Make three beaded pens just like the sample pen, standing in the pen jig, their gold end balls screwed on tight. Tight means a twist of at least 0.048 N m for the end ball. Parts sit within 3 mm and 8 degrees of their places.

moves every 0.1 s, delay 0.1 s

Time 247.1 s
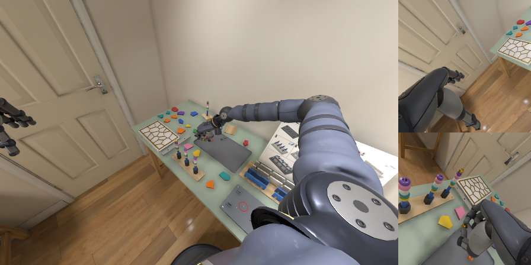C543 R509638380500600500403500524003t518534606i518558608m507544565r490542558l478541552e592558335 L393558311500600500551500414096t515512623i521394624m504394625r487393622l472396602e378567241 E469544

R486489487500481500500
R486489486500481500500
R486489486499481500500
R486489487499481500500e487499507
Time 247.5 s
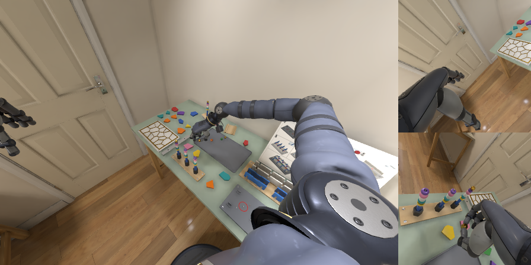C543 R503633374500600500400500496003t517534606i519558608m507544565r490542557l478541552e589559337 L393558311500600500551500414096t515512623i521394624m504394625r487393622l472396602e378567241 E469544

R486490487500481500500e485498508
R485490487500481500500e487498506
R485490486500481500500e486500506
R486490486500481500500e484498507
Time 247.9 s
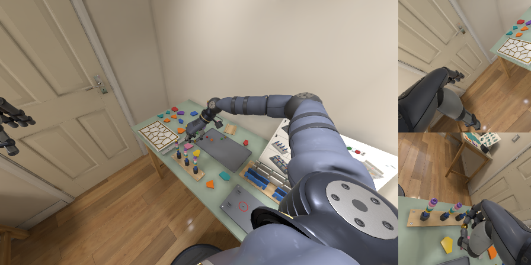C543 R496629368500600500405500468003t517534606i519557608m507544565r490542557l478541552e583558340 L393558311500600500551500414096t515512623i521394624m504394625r487393622l472396602e378566241 E469544

R486491487499482500500
R485490487499482500500
R485490486500481500500
R486494486500482500500
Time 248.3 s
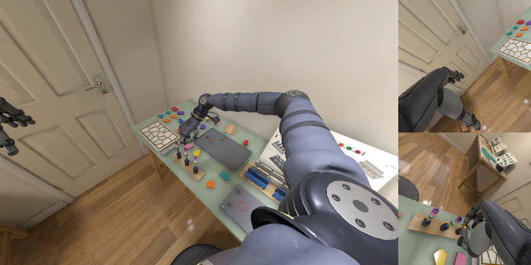C543 R490624362500600500418500443003t517534606i519557608m507544565r490542557l478541552e575558342 L393557311500600500551500414096t515512623i521394624m504394625r487393622l472396602e378566241 E469544

R487497487500484500500
R491500491500488500500
R496500496500494500500
hold
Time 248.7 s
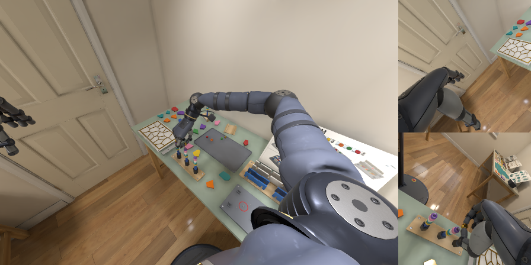C543 R486624359500600500429500429003t517534606i519557608m507544565r490542557l478541552e569558344 L393558311500600500551500414096t515512623i521394624m504394625r487393622l472396602e378566241 E469544

hold
hold
hold
R499505500
R499510500
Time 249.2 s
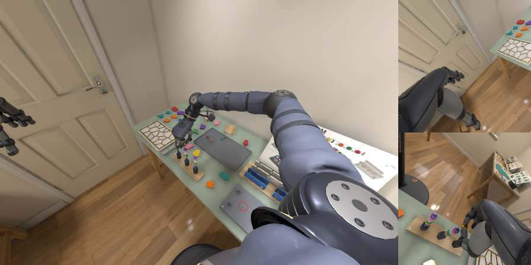C543 R486624359500600500429500429003t517534606i519557608m507544565r490542557l478541552e569559344 L393557311500600500551500414096t515512623i521394624m504394625r487393622l472396602e378566241 E469544

R499512500
R500511501
R500509500
R500508499
